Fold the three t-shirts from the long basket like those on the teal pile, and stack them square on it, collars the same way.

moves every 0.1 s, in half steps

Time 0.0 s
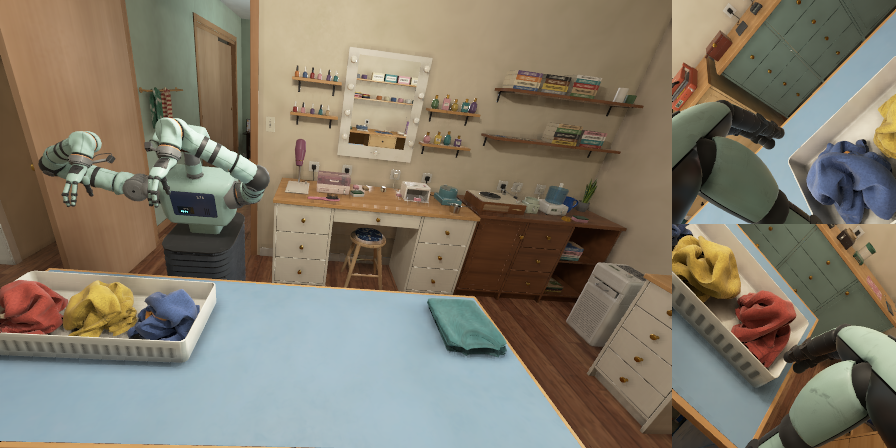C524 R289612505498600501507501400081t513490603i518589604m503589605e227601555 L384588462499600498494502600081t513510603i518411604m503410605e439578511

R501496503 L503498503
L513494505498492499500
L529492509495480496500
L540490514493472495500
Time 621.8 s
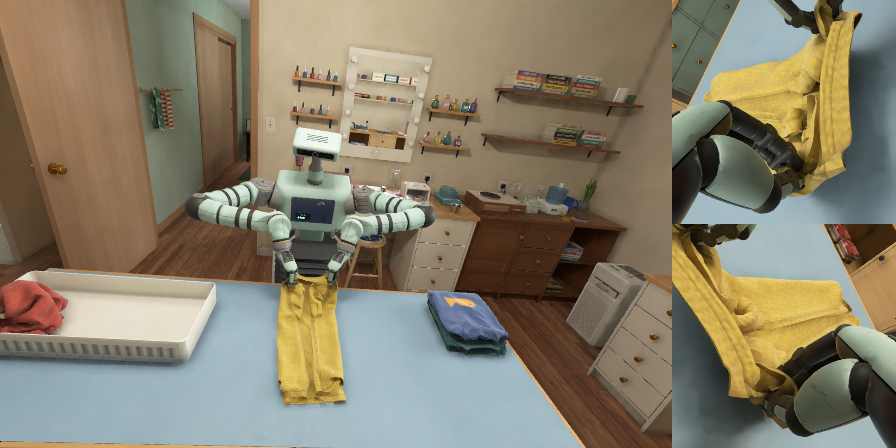C524 R475654471492599509555512417000t514537602i519549605m504547604e393605498 L518655472504599509549490587000t512463602i519453605m507453605e594597514

R505466472507506505500 L503466465508492497500
R506468464507506505500 L504468458508492497500
R507470462507506505500 L505470457506490496500
R505470461507506505500 L504470458506490496500
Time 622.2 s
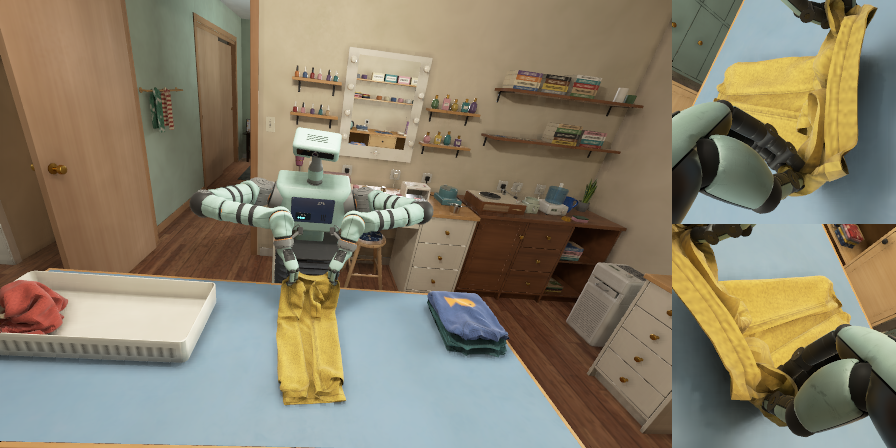C524 R477647463489598516550519416000t514537602i519549605m504547604e399600495 L519648463506599516542483589000t512463602i519453605m507453605e589593512

R505470461505506504500 L506470459508490497500
R505470465505506504500 L505472461506492496500
R503482482 L503482477503496497500
hold
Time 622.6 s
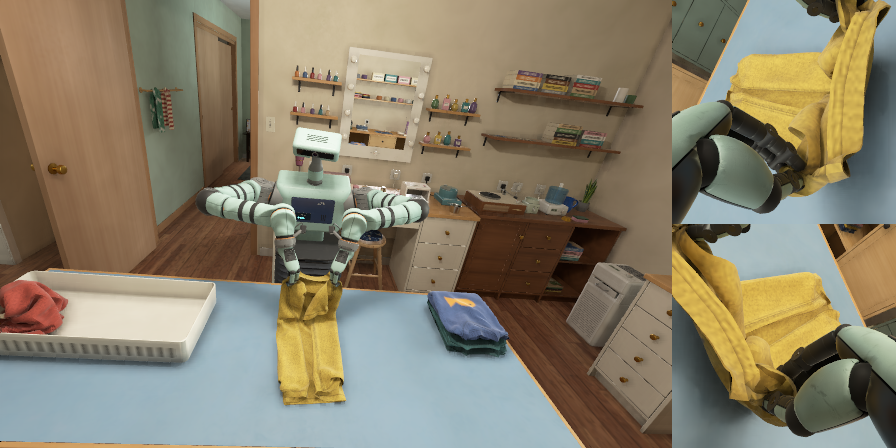C524 R478642456487597520546524415000t514537602i519549605m504547604e404597493 L521643455507597521537477590000t512464602i519453605m507453605e584591509

hold
hold
hold
hold
hold
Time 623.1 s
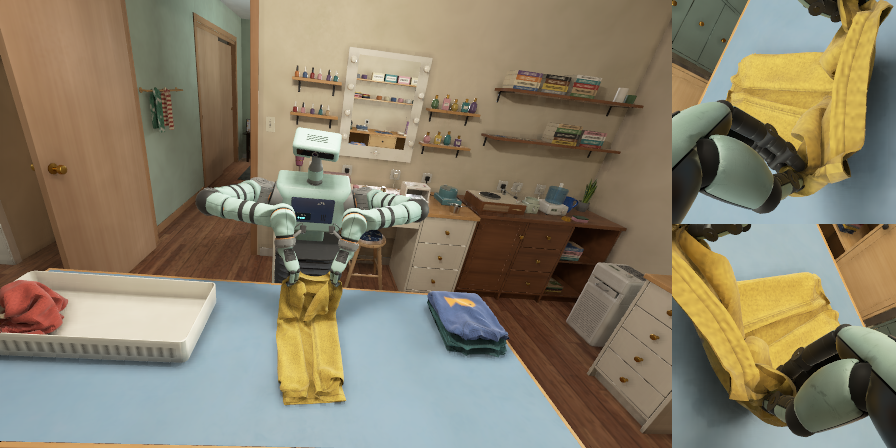C524 R478642456487597520546524415000t514537602i519549605m504547604e404598493 L520643455507597521537478590000t512464602i519453605m507453605e584591509

B502500500
B510500500
B522501500
R500502494503500499500 B534501500
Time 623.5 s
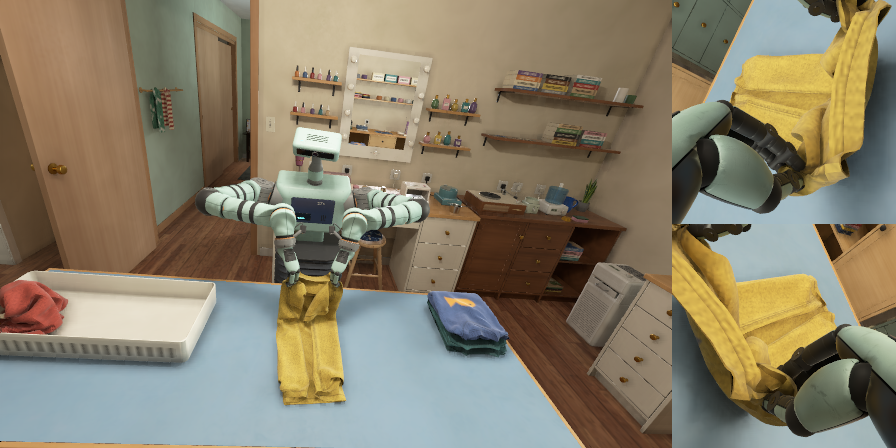C524 R478641452487597519547523415000t514537602i519549605m504547604e405598489 L521642452508598520537478590000t512464602i519453605m507453605e585591504

B543501500
B549502500
B549502500
B545501500
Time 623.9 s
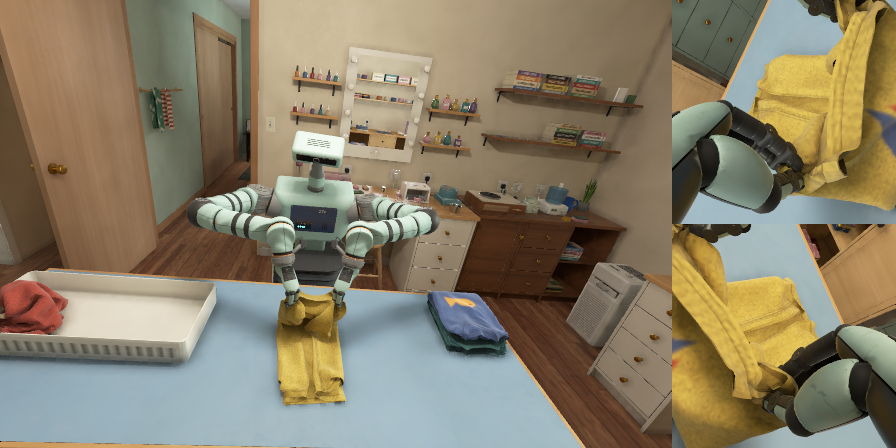C524 R481643430487597521547525415000t514537602i519549605m504547604e407598468 L523644429507597522537477590000t512464602i519453605m507453605e587591484

B538501500
B528501500
B516501500
hold
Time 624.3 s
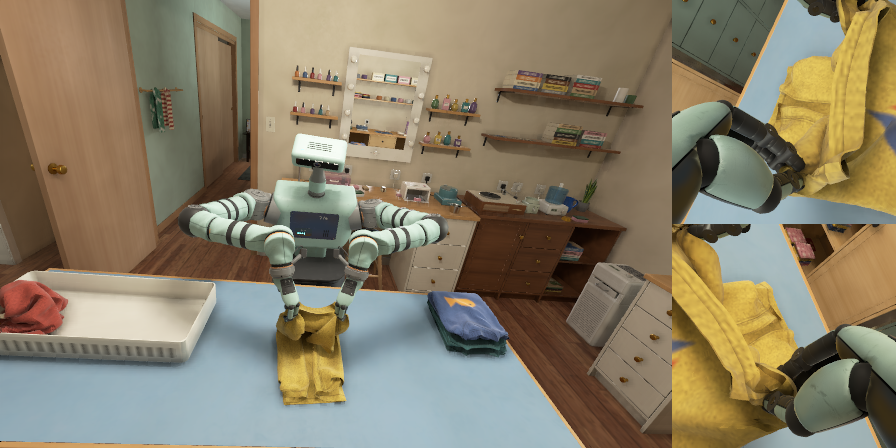C524 R482643417487597521547524415000t514537602i519549605m504547604e407597456 L524644417507597521537477590000t512464602i519453605m507453605e589591471

hold
hold
hold
hold
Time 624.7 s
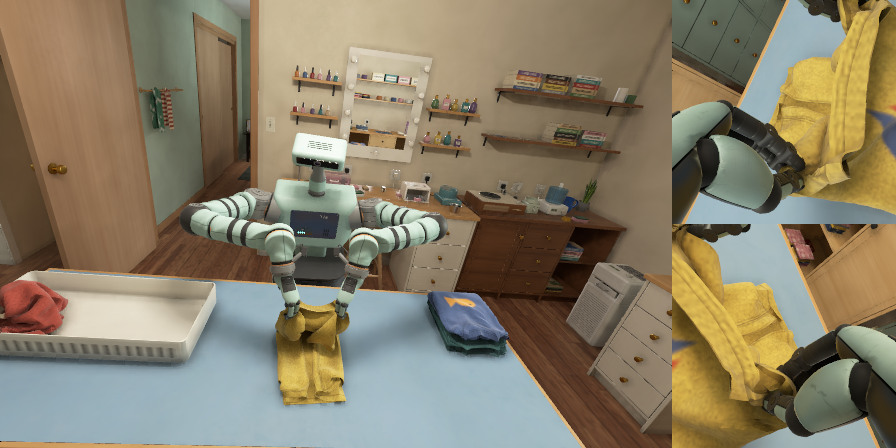C524 R482642418487597520547524415000t514537602i519549605m504547604e408598455 L524643418507598521537478590000t512464602i519453605m507453605e588591471

hold
hold
hold
hold
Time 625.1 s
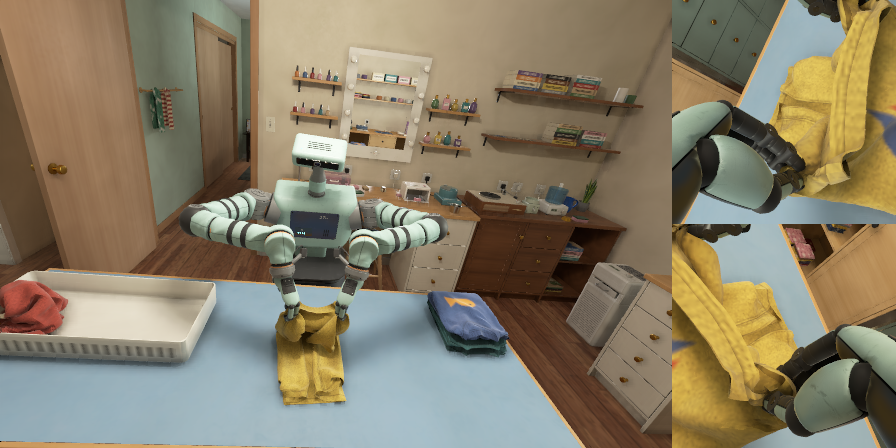C524 R482642418487597521547524415000t514537602i519549605m504547604e408598455 L524643417507597521537478590000t512464602i519453605m507453605e588591471

hold
hold
R500508483504502501500 L501508481503498499500
R502516464507506503500 L503516460508494497500
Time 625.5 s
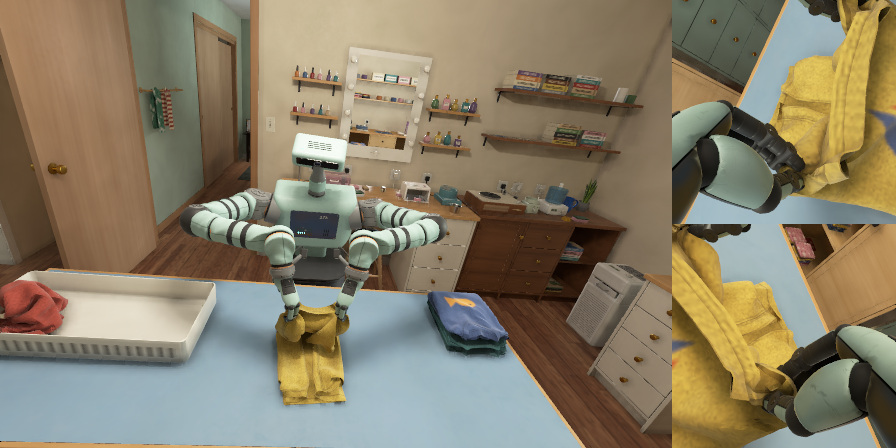C524 R482643416487597522546525415000t514537602i519549605m504547604e409598455 L525644416508597522536477590000t512464602i519453605m507453605e587592470

R503520456509506506500 L502520451508494497500
R501522455509506506500 L502520451508494497500
R500520457507506505500i497473485 L503520454508494497500
R503522460505506504500 L505520457506494496500
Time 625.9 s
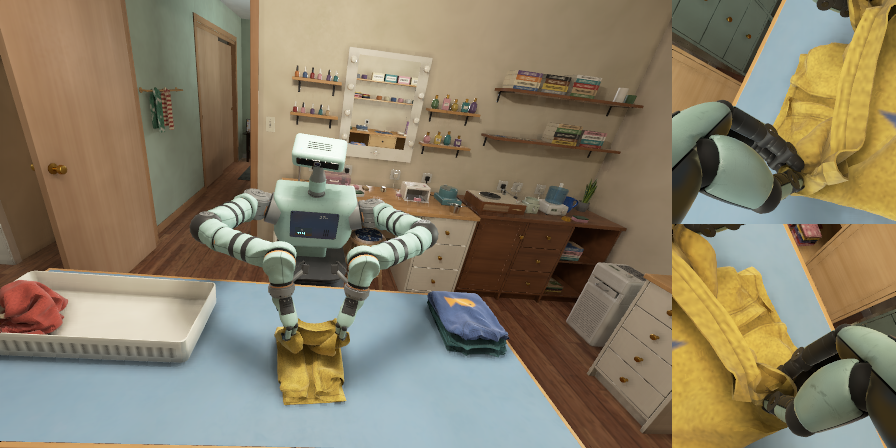C524 R482648406485594530541534415000t514537602i519549605m504547604e418602452 L525649405509595530531469590000t512464602i519453605m507453605e579596465

R503526465 L504524463
R501530470500502500500 L504530469
R502532473 L505532472
R502534473 L505532472
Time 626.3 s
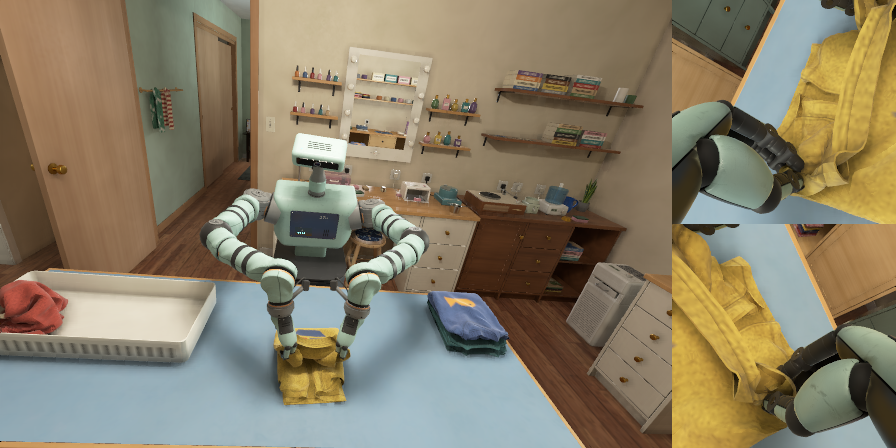C524 R483655398485593532539536415000t514537602i519549605m504547604e425607451 L526656397509594532530467590000t512464602i519453605m507453605e573601462

R502532473 L502532473
R503528477 L502530475
R501516487 L502516486
L501502498
